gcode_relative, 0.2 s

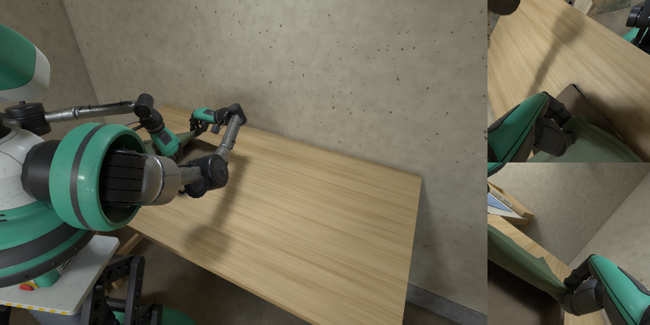R 632 -165 111, 17 49 -85, 28 81 52, 3, tips 18 33 125, 21 52 126, 4 50 126, -13 47 122, -28 49 110. L 439 -106 111, 34 37 -86, 30 83 48, 4, tips 13 -34 123, 20 -54 124, 3 -51 127, -12 -48 122, -28 -86 110. Base. Camera -333 -517 762, 77 12 -63, 15 -99 -1

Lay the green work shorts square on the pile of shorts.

T1 G91 G1 X-4.7 Y-12.7 Z-9.2 A0.7 B0.0 C0.0 S0.0
T2 G91 G1 X-4.5 Y-12.1 Z-9.8 A0.4 B-0.2 C0.0 S0.0
